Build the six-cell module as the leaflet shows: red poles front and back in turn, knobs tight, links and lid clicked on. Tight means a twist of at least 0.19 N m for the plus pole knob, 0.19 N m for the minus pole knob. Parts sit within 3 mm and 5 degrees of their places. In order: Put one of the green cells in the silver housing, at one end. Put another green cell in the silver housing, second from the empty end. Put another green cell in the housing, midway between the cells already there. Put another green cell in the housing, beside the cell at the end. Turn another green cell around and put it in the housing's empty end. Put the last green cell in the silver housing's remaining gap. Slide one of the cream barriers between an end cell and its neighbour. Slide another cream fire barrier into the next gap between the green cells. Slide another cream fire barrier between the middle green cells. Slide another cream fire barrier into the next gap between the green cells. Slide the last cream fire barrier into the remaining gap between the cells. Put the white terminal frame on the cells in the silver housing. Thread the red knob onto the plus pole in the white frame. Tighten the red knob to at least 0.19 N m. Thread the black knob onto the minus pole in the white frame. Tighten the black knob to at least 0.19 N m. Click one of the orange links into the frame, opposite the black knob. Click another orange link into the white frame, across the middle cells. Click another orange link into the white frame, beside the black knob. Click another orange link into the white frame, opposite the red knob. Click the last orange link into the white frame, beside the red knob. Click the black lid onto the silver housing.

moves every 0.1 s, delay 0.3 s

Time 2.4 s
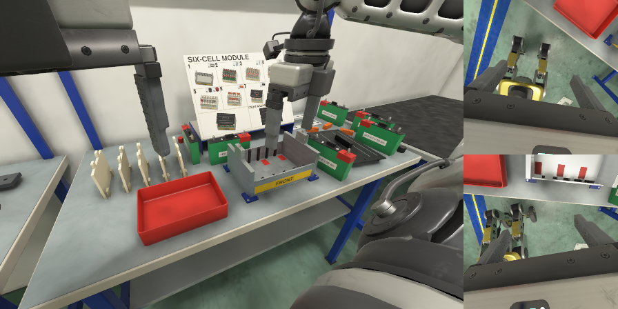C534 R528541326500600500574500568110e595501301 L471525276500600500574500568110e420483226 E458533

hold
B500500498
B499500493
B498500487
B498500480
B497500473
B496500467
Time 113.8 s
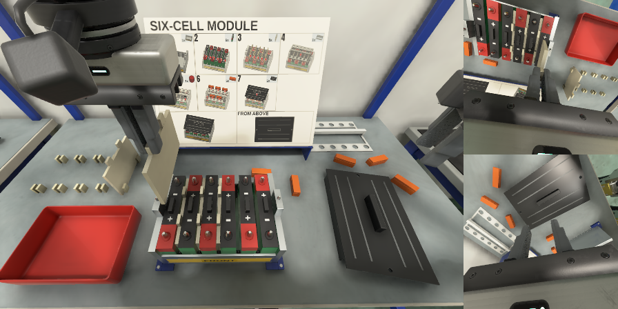C549 R581555297500600500456500410036e629517246 L478545287499600500400499499005e408484276 E500549

L541511487e543490508
L531512491
L519513495
L510512498
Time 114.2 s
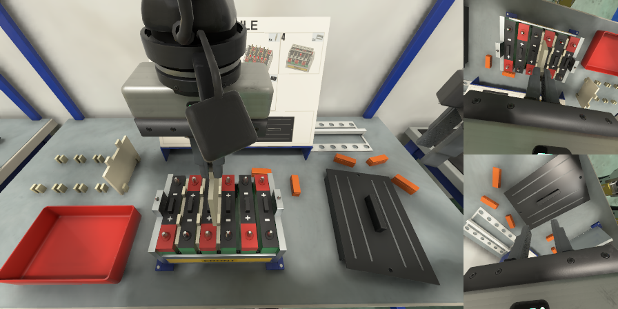C549 R581555297500600500456500410036e628517246 L498549280499600500400499499005e428478282 E500549

L504508499
hold
hold
hold
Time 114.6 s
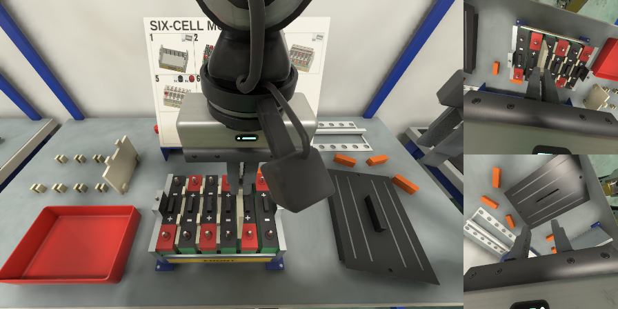C549 R581555297500600500456500410036e628517246 L504554279500600500400500499005e435479284 E500549

L500504501
L500510501
L499513501
L499514501
L500516500
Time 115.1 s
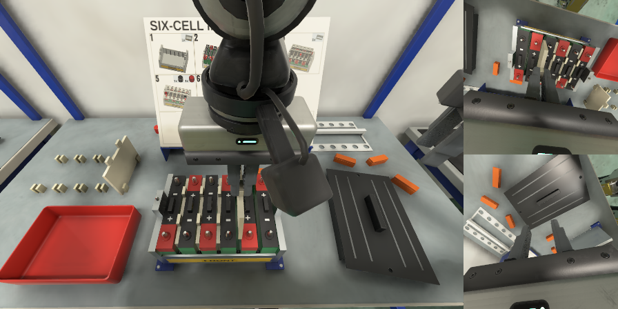C549 R581555297500600500456500410036e629517246 L504555279500600500400500499005e435479285 E500549

L500518499
L500523500
L500528501
L500530500
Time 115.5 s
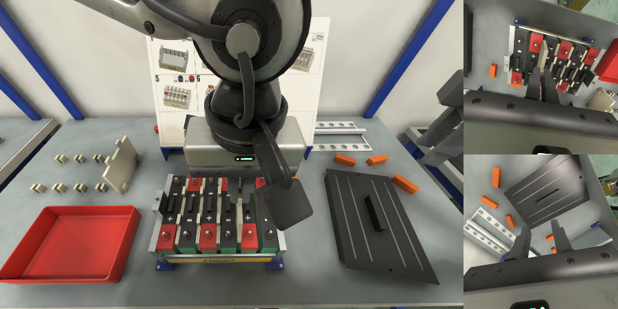C549 R581555297500600500456500410036e629517246 L504562279500600500400500499005e437482287 E500549

L500529500
L500523500
L500515500
L500510500
